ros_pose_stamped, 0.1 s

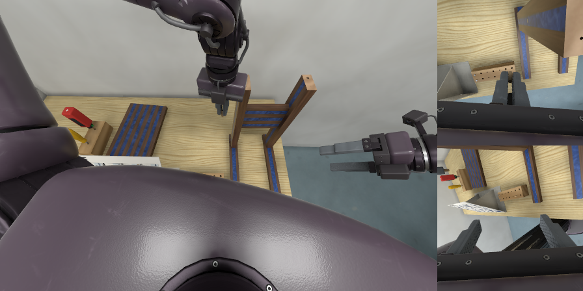R 306 -227 383, 0 71 -70, 0 -70 -71, 90. L 390 75 378, 1 -2 -100, 0 -100 2, 6. Base. Camera 114 14 727, 42 11 -90, 25 -97 0
right_pose: {position: {x: 0.3058, y: -0.2268, z: 0.3830}, orientation: {x: -0.923, y: -0.001, z: 0.000, w: 0.386}}
right_gripper: {position: 0.0898}
left_pose: {position: {x: 0.3905, y: 0.0746, z: 0.3778}, orientation: {x: 1.000, y: 0.002, z: 0.004, w: 0.012}}
left_gripper: {position: 0.0060}
base: {forward: 0.0000, left: 0.0000, turn_left: 0.000}

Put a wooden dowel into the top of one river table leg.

right_pose: {position: {x: 0.3058, y: -0.2269, z: 0.3830}, orientation: {x: -0.923, y: -0.001, z: 0.000, w: 0.386}}
left_pose: {position: {x: 0.4210, y: 0.0745, z: 0.4257}, orientation: {x: 1.000, y: 0.002, z: 0.005, w: 0.011}}
left_gripper: {position: 0.0000}
base: {forward: 0.0000, left: -0.0001, turn_left: 0.000}
